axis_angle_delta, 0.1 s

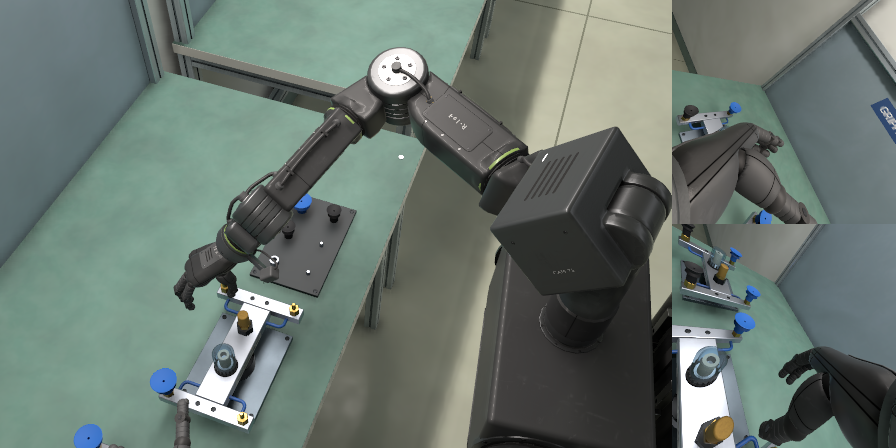R 556 -111 957, 4 0 -100, 87 49 3, 54, tips 12 6 105, 20 73 106, 6 73 105, -9 34 55, -18 33 50. L 501 179 1135, 63 -77 -6, -69 -59 41, 81, tips 13 10 103, 18 -89 104, 3 -89 105, -11 -90 102, -24 -88 86. Base. Camera 219 430 1942, 14 -59 -79, -97 -24 1

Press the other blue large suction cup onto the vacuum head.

right position: -1.6 -7.1 -0.9; rotation: -0.03 0.12 -0.99 6.3; gripper: 5.4; thumb: 0.0 0.0 0.0; index: 0.0 0.0 0.0; middle: 0.0 0.0 0.0; little: -0.1 0.0 -0.1
left position: 0.0 0.0 0.0; rotation: 0.38 -0.62 0.68 0.1
base: 0.0 0.0 0.0
